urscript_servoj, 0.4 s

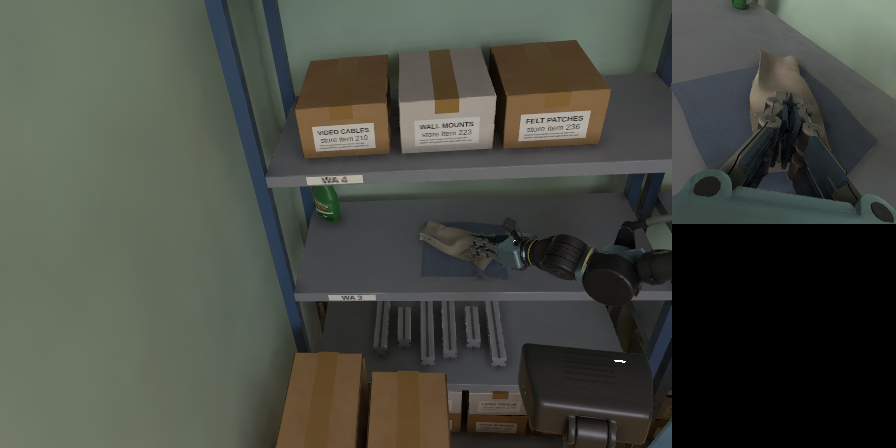R joints -103 5 128 -27 27 -150, 152 706 41, 0 92 -40, 100 0 0, 2. Camera -683 70 958, 43 66 -62, 77 -62 -12
servoj([-1.7928, 0.0789, 2.2343, -0.4773, 0.4685, -2.6263])
rq_move(250)

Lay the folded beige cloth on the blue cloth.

servoj([-1.7988, 0.0607, 2.2137, -0.5025, 0.4611, -2.6027])
rq_move(244)
